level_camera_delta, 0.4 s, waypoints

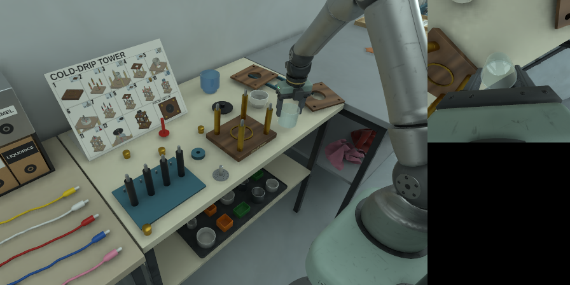R 280 613 866, 0 100 1, 98 -1 19, 71. Base. Camera 690, 0 66 75, 100 -1 0

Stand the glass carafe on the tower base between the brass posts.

R443356485500487500495
